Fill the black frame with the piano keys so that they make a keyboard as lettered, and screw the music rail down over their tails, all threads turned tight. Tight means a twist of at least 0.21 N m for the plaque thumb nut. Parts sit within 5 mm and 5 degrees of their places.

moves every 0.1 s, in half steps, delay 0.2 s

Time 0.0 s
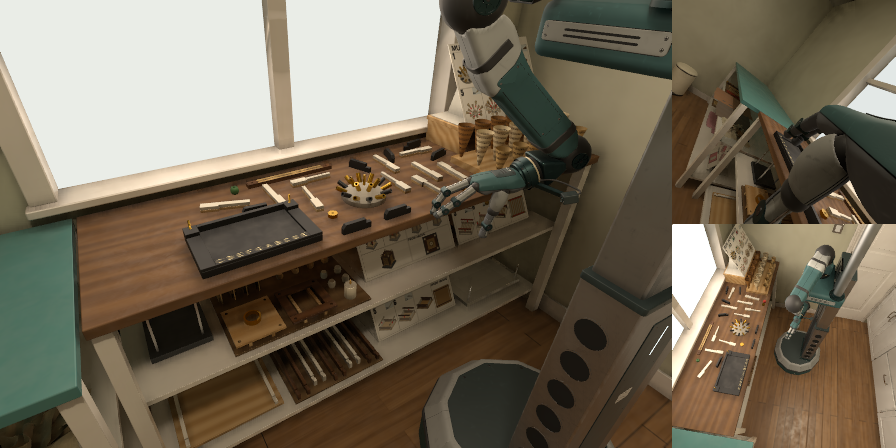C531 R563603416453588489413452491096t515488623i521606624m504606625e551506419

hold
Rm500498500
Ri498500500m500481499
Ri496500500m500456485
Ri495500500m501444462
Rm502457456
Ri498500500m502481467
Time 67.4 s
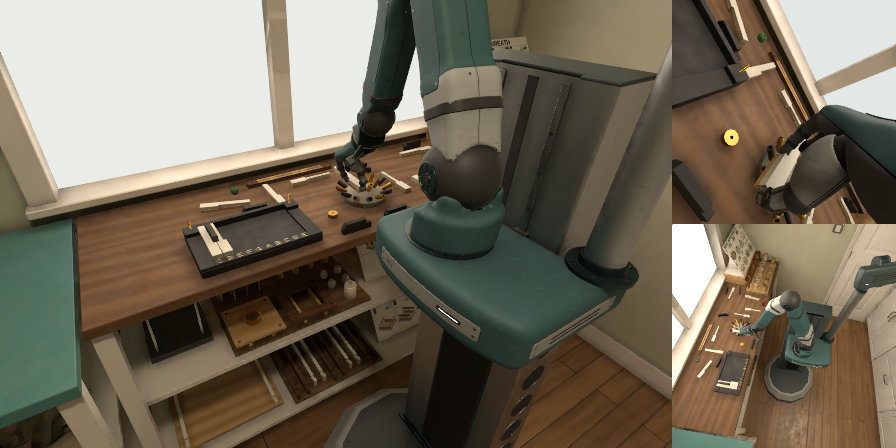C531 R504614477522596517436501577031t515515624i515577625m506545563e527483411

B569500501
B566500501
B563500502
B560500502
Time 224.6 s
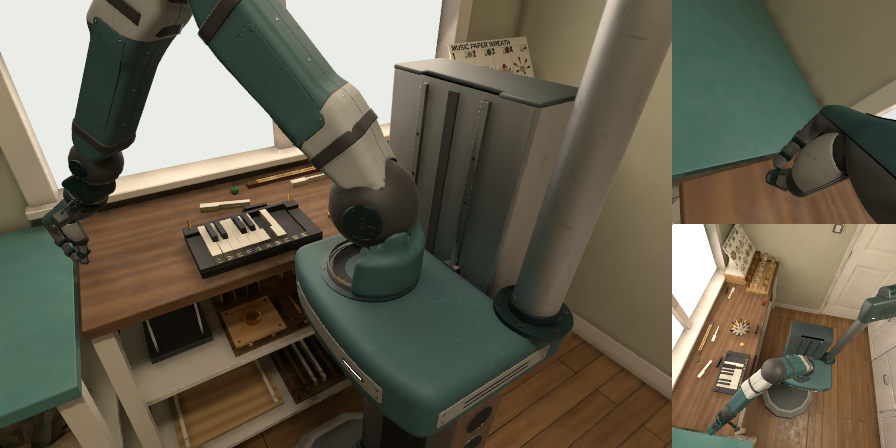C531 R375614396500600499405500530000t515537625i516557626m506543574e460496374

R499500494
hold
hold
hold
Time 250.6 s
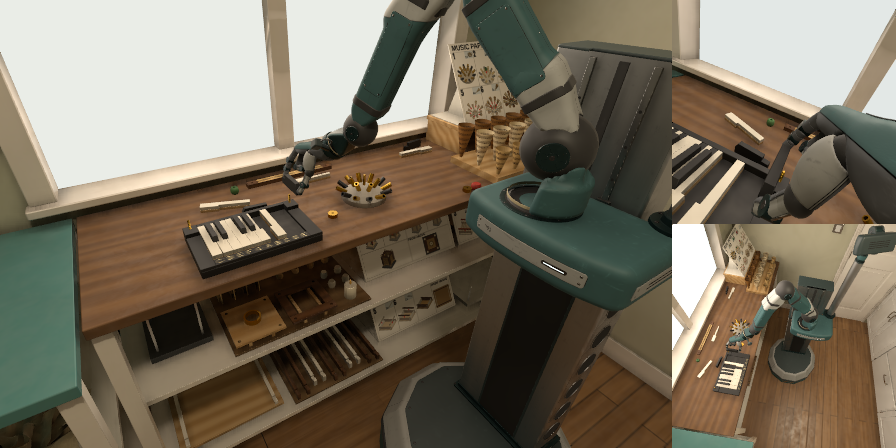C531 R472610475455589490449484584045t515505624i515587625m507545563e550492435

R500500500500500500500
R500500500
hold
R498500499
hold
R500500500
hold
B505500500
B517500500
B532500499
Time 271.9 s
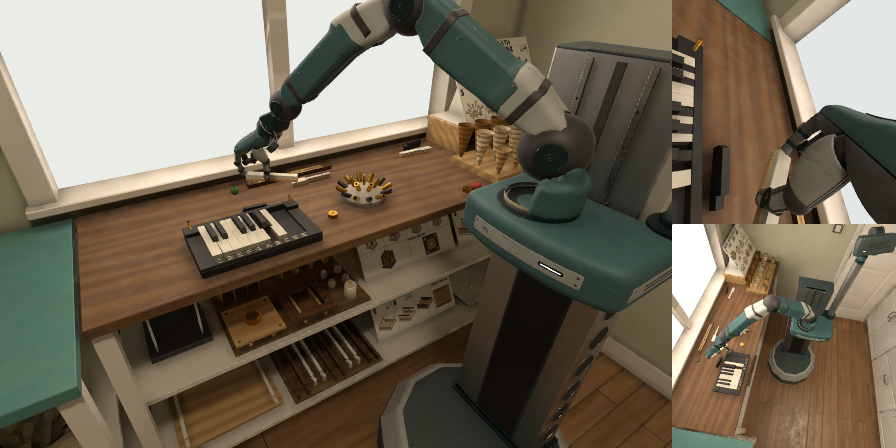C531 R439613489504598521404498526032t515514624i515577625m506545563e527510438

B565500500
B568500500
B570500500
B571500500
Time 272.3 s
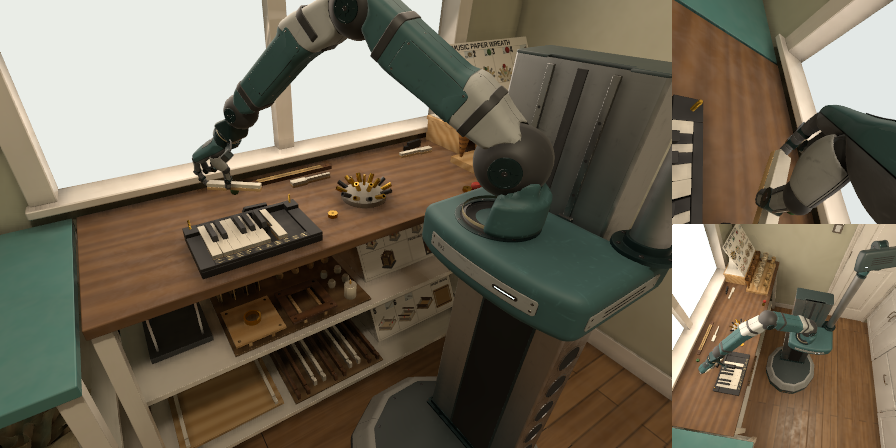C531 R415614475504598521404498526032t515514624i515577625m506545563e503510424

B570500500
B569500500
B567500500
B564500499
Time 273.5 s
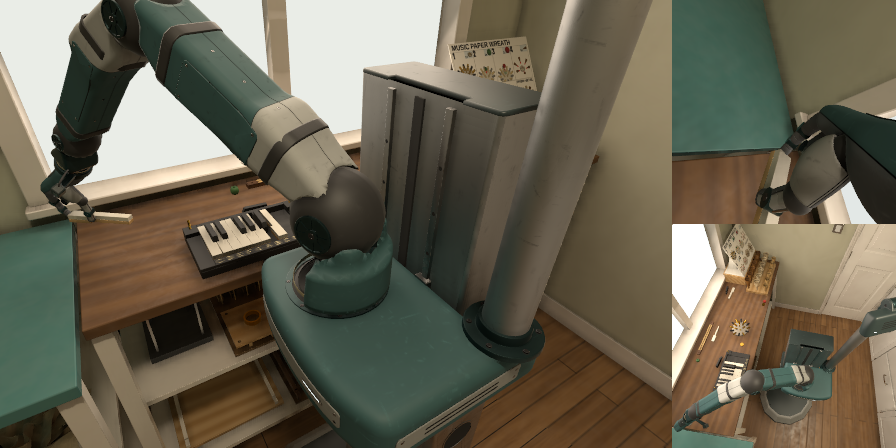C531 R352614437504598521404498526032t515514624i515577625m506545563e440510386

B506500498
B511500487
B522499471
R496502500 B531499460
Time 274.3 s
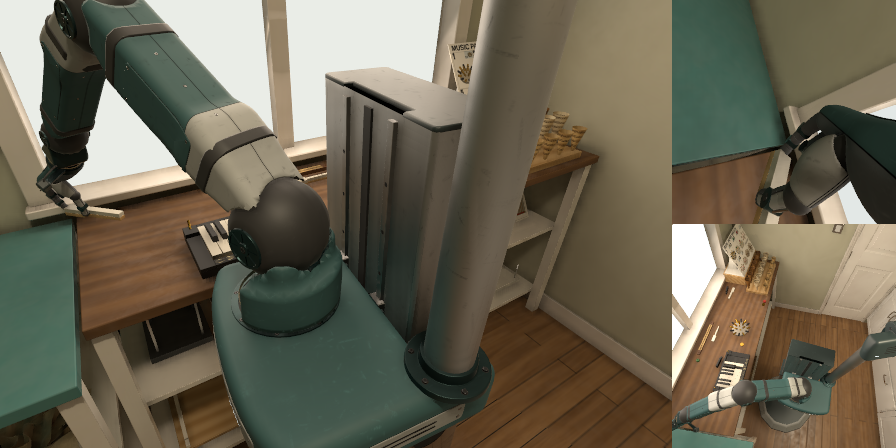C531 R347614447506598520407498537032t515514624i515577625m506545563e430510386

R501498498
Rt499513498
hold
hold
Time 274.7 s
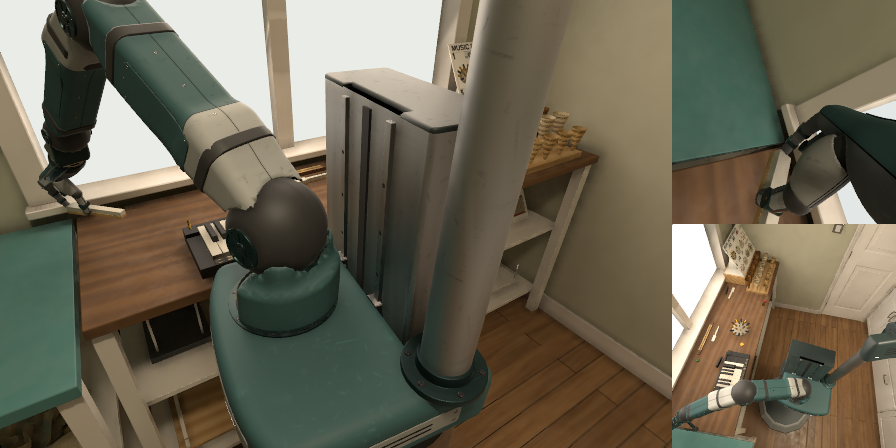C531 R348614447506598520407498537032t515514624i515577625m506545563e430510386

R518500502490514501500
R536500506478528501500
R549498509474536500500
R553498510473540502500
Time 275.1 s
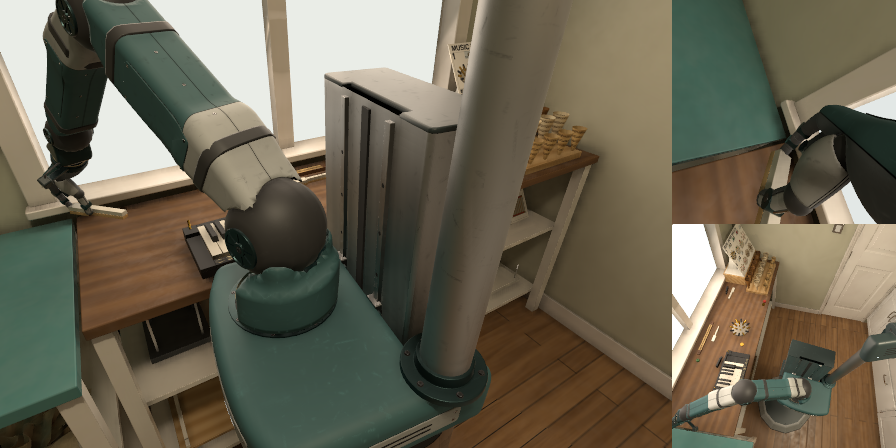C531 R352614447507599512411501547032t514514624i515577625m506545563e431509386

R556498509471542501500
R557500510472544499500
R556500512474544500500
R557500510474544500500
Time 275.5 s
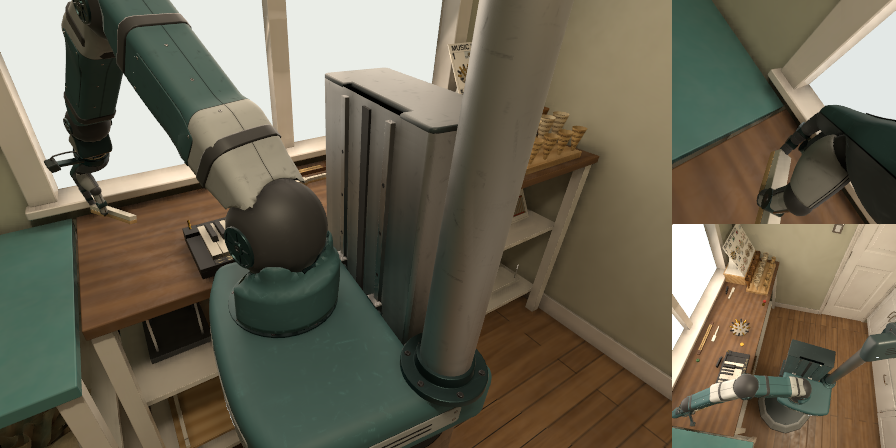C531 R363613448506599489430513571032t514514624i515577625m506545563e436506388

R557500510475546498500
R556500509475546498500t501512499
R558502508478546498500
R558500508478546498500
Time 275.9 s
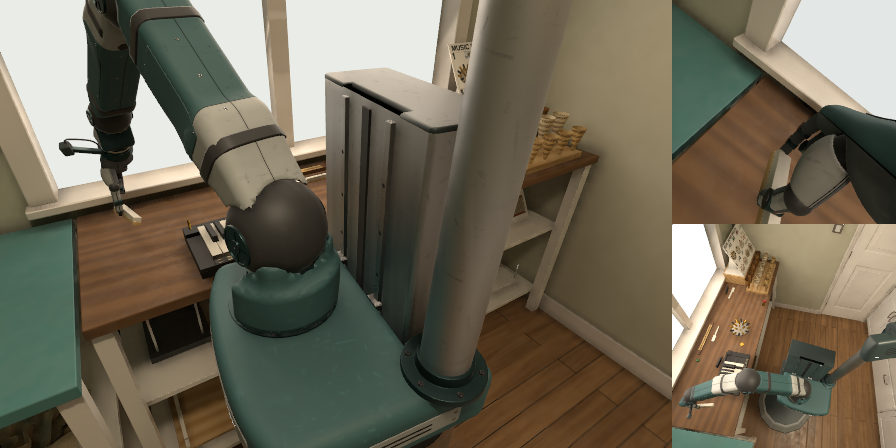C531 R375613449499595469458528587032t514514624i515577625m506545563e440504390

R556500509479546496500
R557500507479546496500
R558502506481546497500t502513499
R558500506482548495500
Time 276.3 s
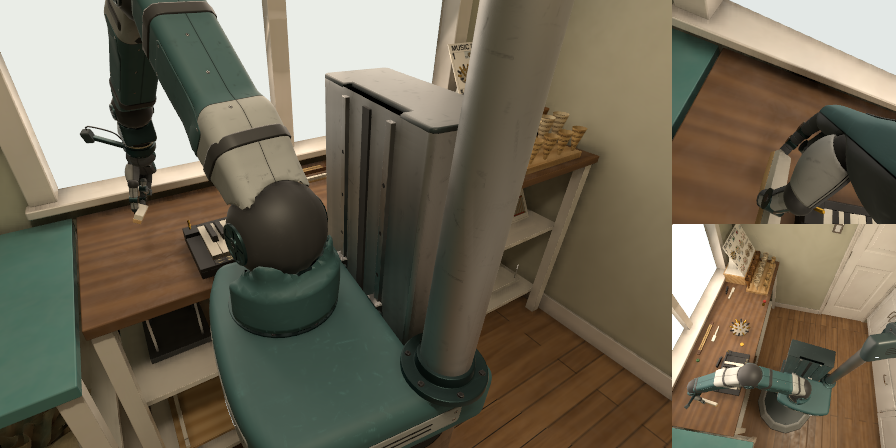C531 R387614450487589456491543590032t514514624i515577625m506545563e445502392

R557500507482548495500
R555502506483548494500
R556500505483548494500
R556500505484548492500
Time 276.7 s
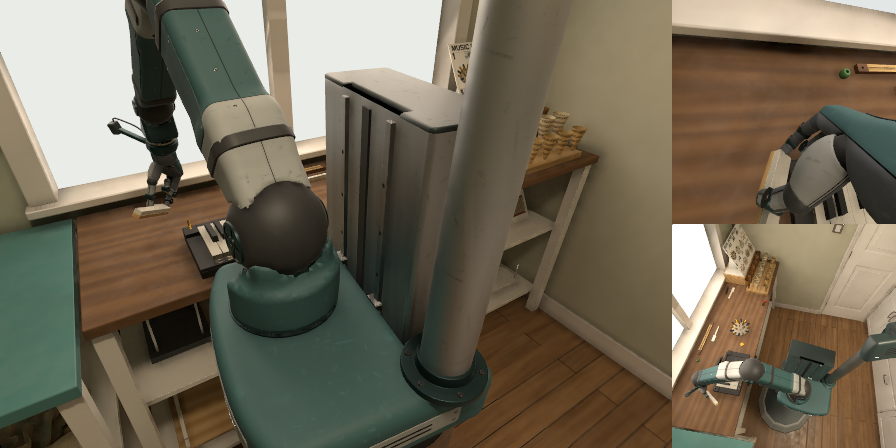C531 R399614451472583452525554580032t515514625i515577625m506545563e450501394

R556500505484548492500
R554502504485548490500
R554502501486546491500
R554500501486548491500
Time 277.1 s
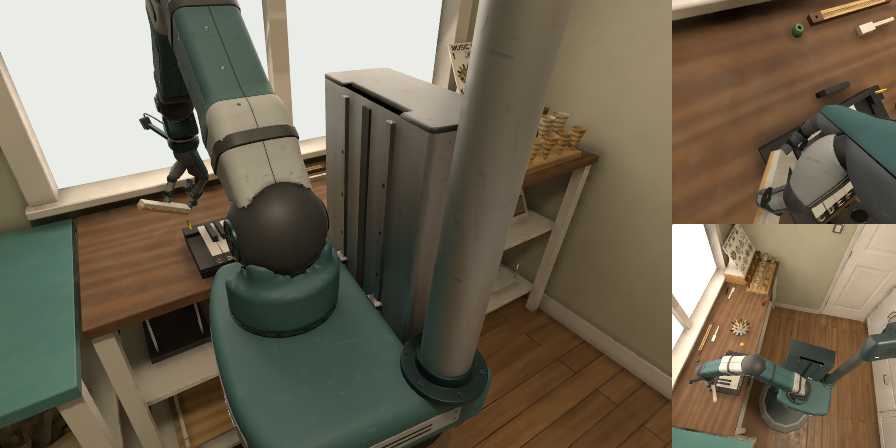C531 R410614452460580455554560559032t515514625i515577625m506545563e454500396

R553498502486548489500
R553500502486548489500
R551500501487548487500
R552498500487548487500
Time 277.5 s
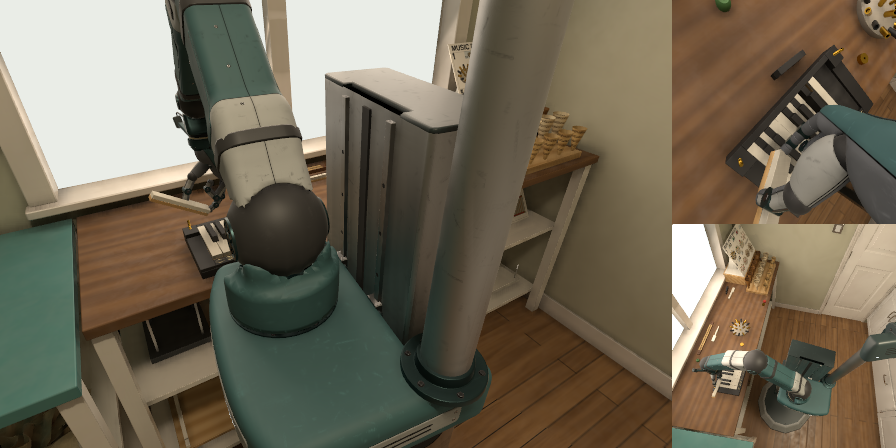C531 R422614453451579464575560528032t515514625i515577625m506545563e458499398

R552498500488546485500
R549500500486546484500
R548500502486546484500
R548500502487546483500
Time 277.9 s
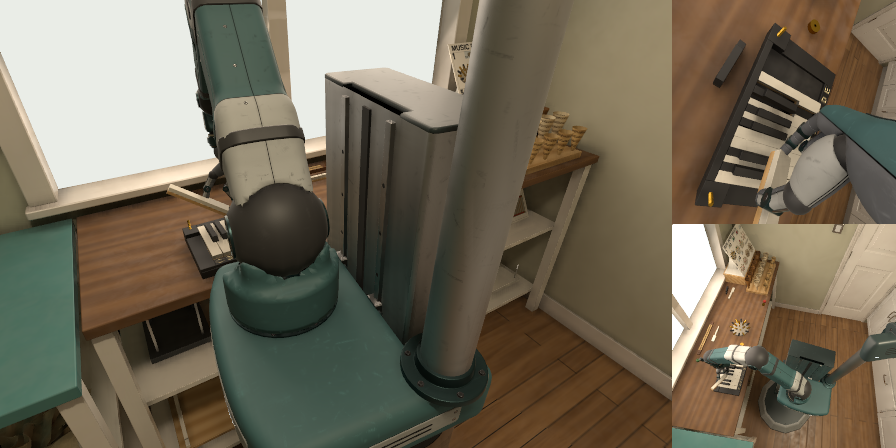C531 R434613453448582475585552493032t515514625i515577625m506545563e462500400

R548500499487546483500
R549498500488546481500
R548498502488546481500
R549500500488546478500
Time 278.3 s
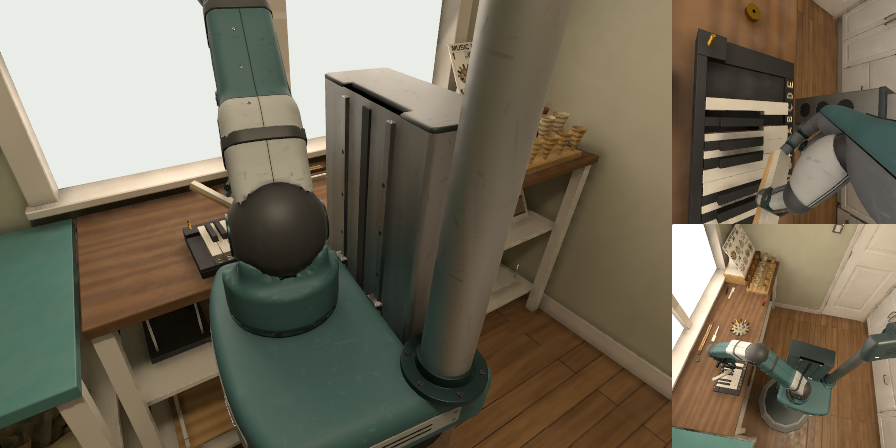C531 R445613454452587485582539459032t515514625i515577625m506545563e466502403

R548500499488546478500
R547498501488544478500
R547498504486544477500
R547500504487544475500
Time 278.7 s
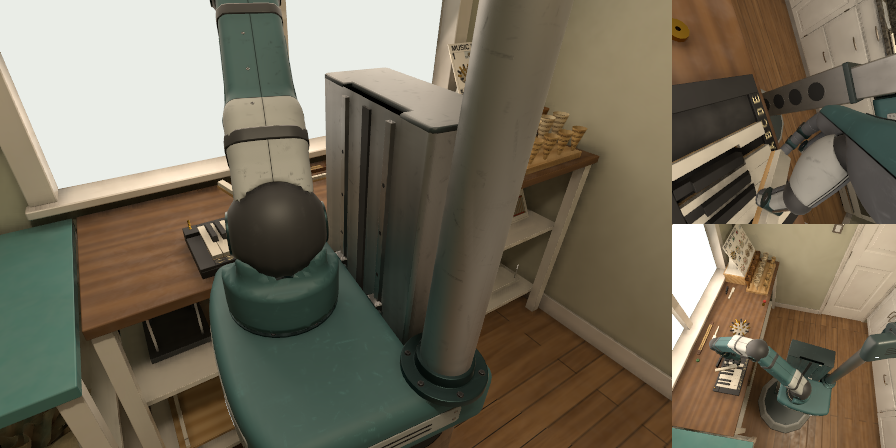C531 R457613455463593492567521429032t515514625i515577625m506545563e470505407

R547506504487542475500
R545516504487538475500
R531538503490528482500
R516554501495516490500
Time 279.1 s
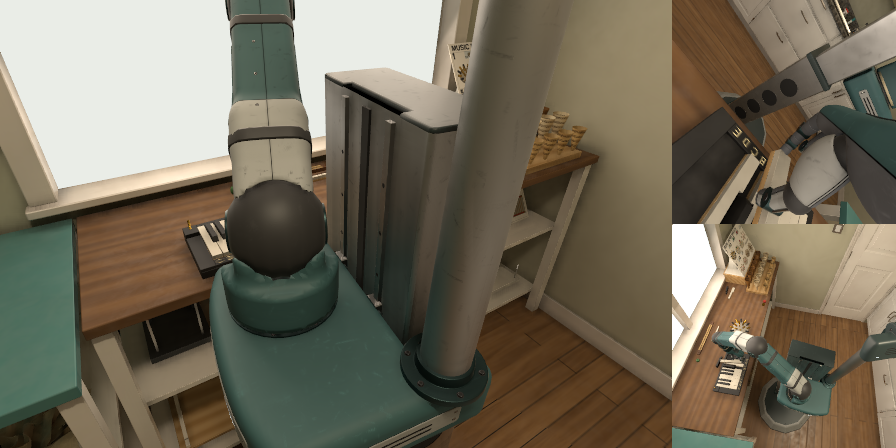C531 R468615456478597492544503410032t515514625i515577625m506545563e474511413

R506538499
hold
hold
R500498500500500500500
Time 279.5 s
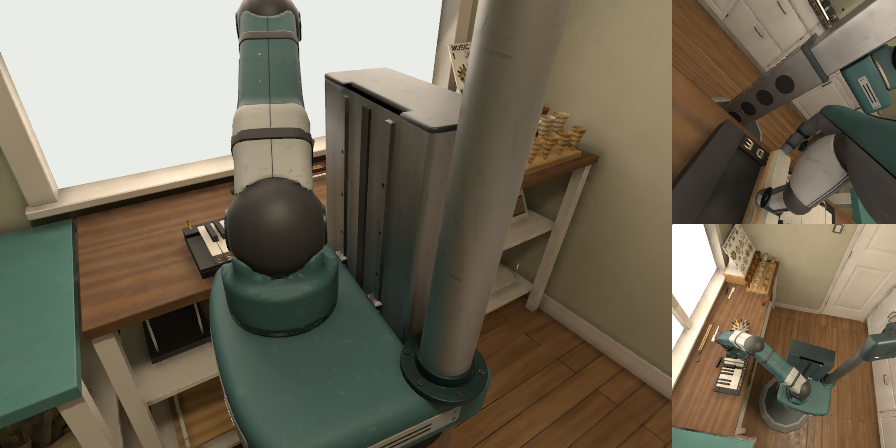C531 R471623456483598491537498407032t515514625i515577625m506545563e475516416

hold
R500504500
R502524504
R506542506
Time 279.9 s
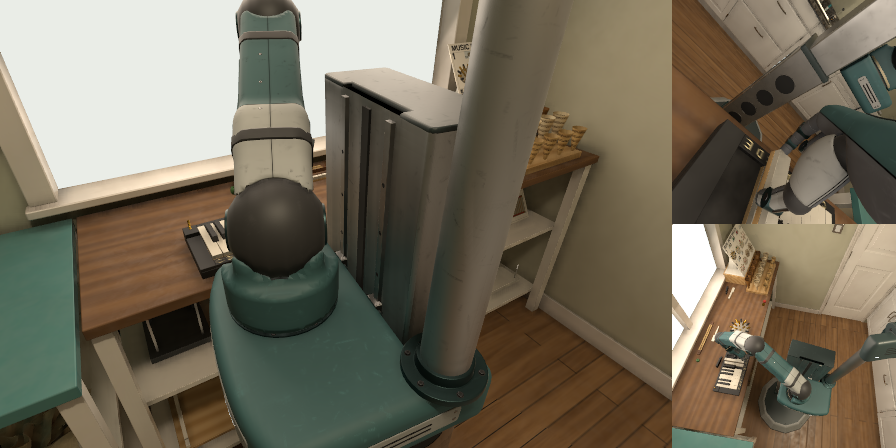C531 R471623456483598491537498407032t515514625i515577625m506545563e475516417

R503534507
R500516504
R499512502
R500516500
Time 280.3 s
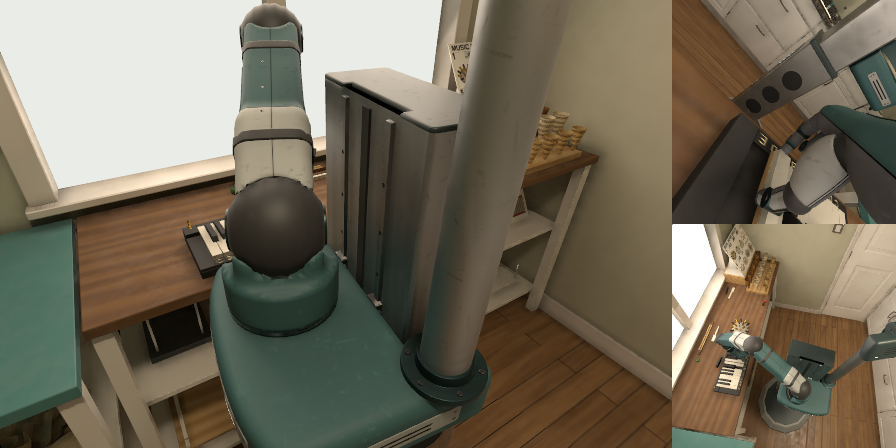C531 R471629457482598491537498407031t515514625i515577625m506545563e475521419

R500512500
R500504500
hold
R500500500500500500500
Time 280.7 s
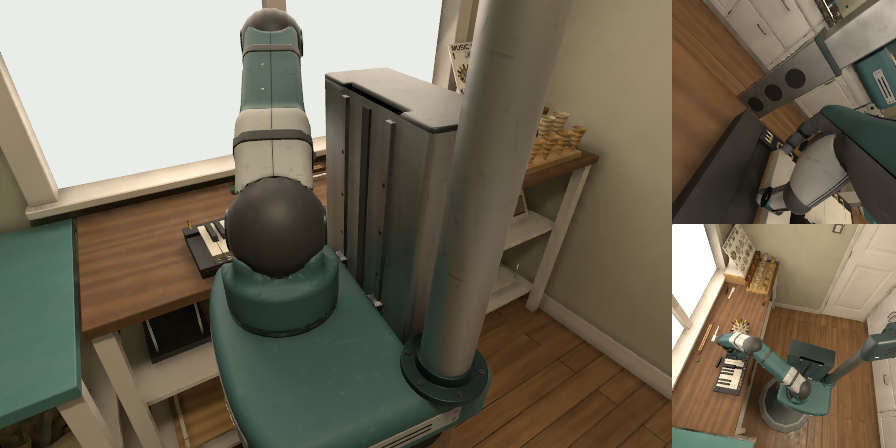C531 R471632457482598491537498407031t515514625i515577625m506545563e475522420

hold
R497500498
R492500495501500498500
R490500494
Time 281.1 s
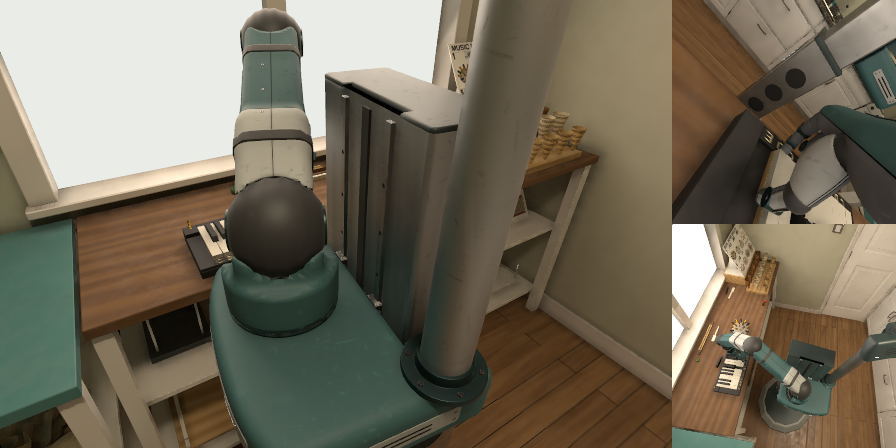C531 R471632457482598491537498407031t515514625i515577625m506545563e475522420

R490500494501500498500
R490500494501500498500
R487500494501500498500
R489500495501500498500
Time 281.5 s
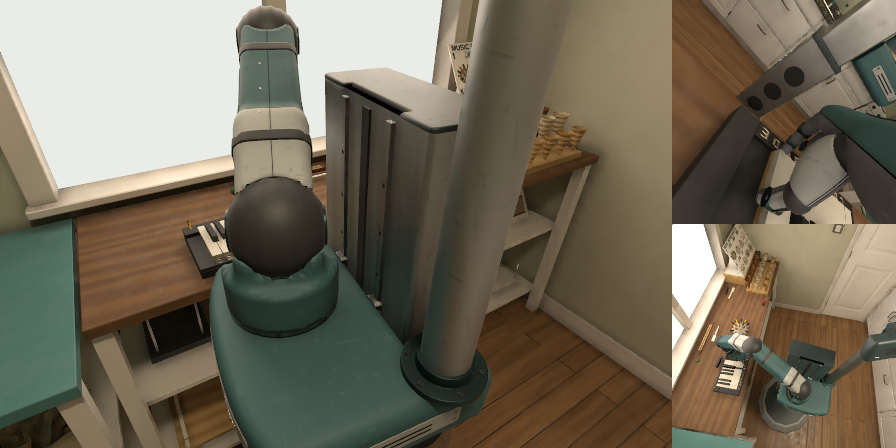C531 R469632456484598492537499407031t515514625i515577625m506545563e473521419

R490500496501500498500
R492500495501500498500t498511498
R492502495501500498500
hold
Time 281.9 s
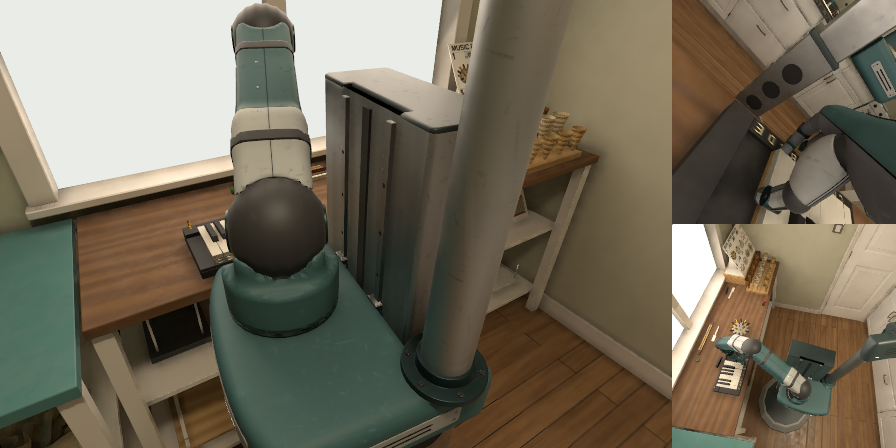C531 R467632455485599493537499407031t516515625i515577625m506545563e472520418

hold
hold
R498502499t499508499i501492499
R498500499t500502500i500498500
R500488500t500498500i500502500
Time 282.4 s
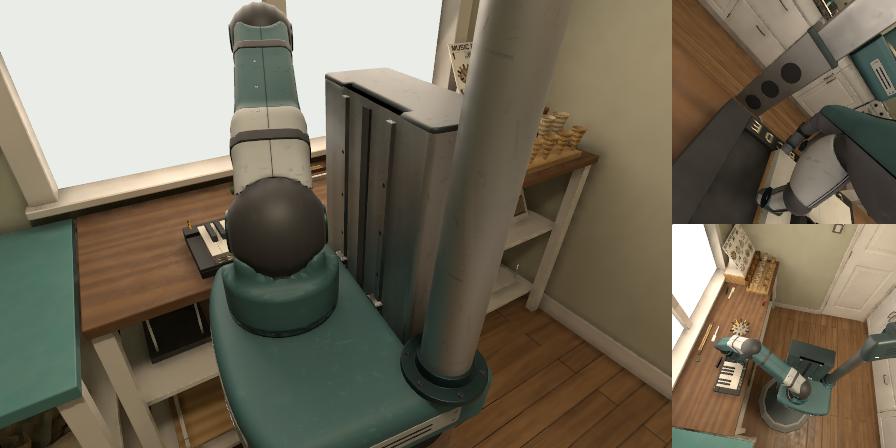C531 R466632454486599493537499407031t515514624i515577625m506545563e471520418

R500472500t500503500i500499500m500499511
R501456498t500508500i501493500m500499510
R501446498t500513499i501488499m500500505
R500450500t500513498i501488498m500500497
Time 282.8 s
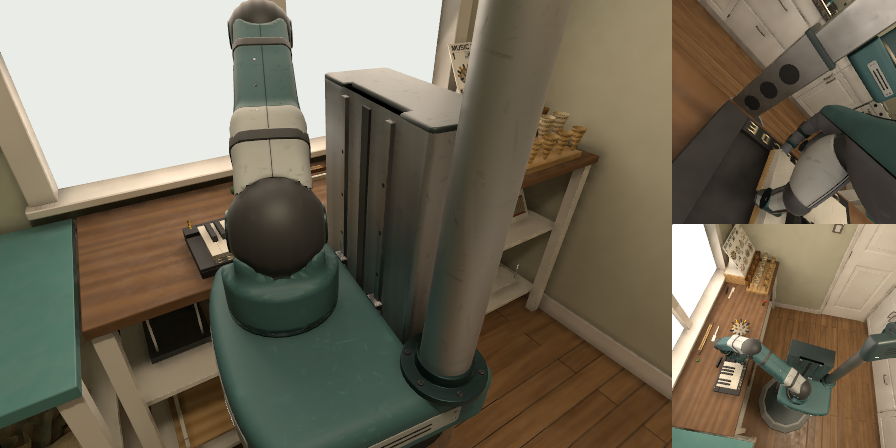C531 R466628454486599493537499407032t516514624i515578625m506543568e471517416

R500460500500500500500t500511498i500490498m500500497
R500510500t499501501i499499501m500500504
Rt499499502
Rt499499502i499501502
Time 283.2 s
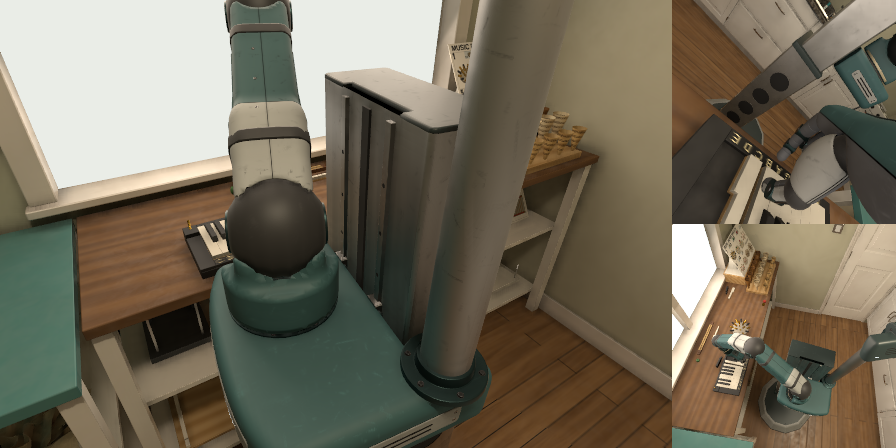C531 R466619454486599494537500407010t516528623i516565623m506544569e472513414

Rt500503500i500497500m500500501
Rt501509498i501490498m500500497
R498500503501498503500t500500499i500499500m500500501
R495502511505488510500t500498500i500502500m500500501
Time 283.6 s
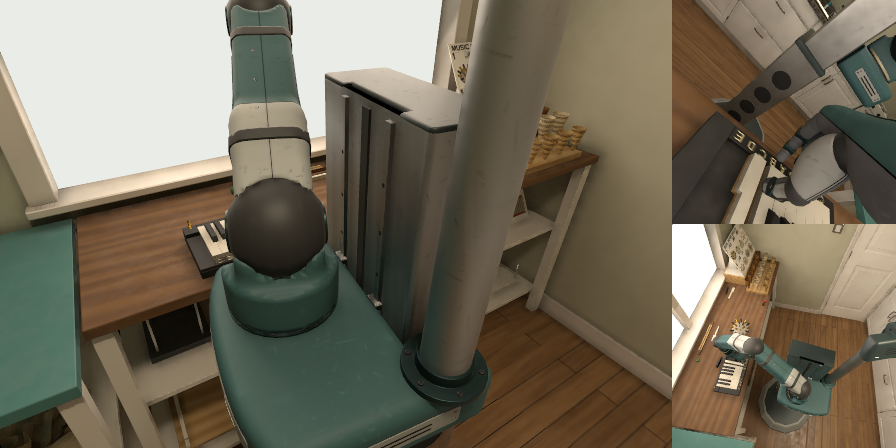C531 R466622454486599494537499407011t515528625i515566625m506544574e472514415

R492500521512478519500i499505501
R489500533516466527500
R486502541520456532500
R484502544524450534500
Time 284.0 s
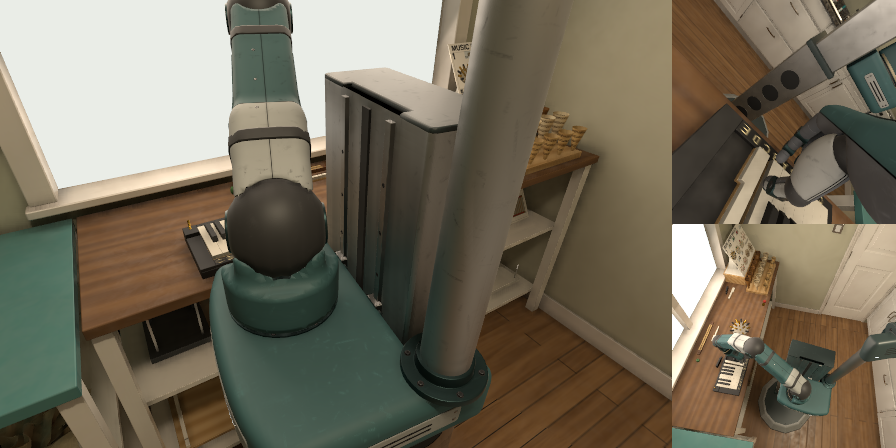C531 R465622458476597497548509412011t515528624i515565625m506544574e472512414

R484500544526448530500
R481500545525448528500
R480500547526446523500
R482500548527446521500
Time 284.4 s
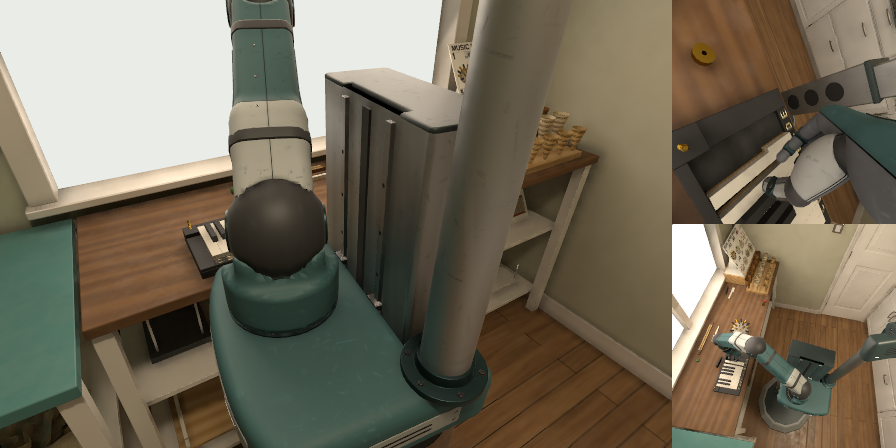C531 R460622467454589499571536439012t515528624i515566625m506544574e473510412

R482500548526444519500
R480500547528444515500
R480502547528444513500
R480500547527442510500
